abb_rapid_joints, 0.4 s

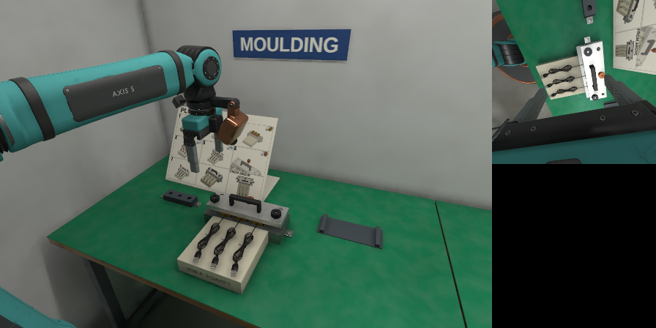R joints 34 -19 107 0 92 75, 389 -224 1060, 1 0 -100, 94 -34 1, 109. Base. Camera -230 -384 1382, 87 9 -48, 8 -100 -3
MoveAbsJ [34.5,-19.1,106.7,0.2,91.9,75.4], vmax, fine, tool0;
g_MoveTo 109.5;
Set_base [0.0,0.0,0.0];

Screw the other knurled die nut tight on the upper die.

MoveAbsJ [34.5,-19.1,106.6,0.2,92.1,75.0], vmax, fine, tool0;
Set_base [0.0,0.2,0.0];
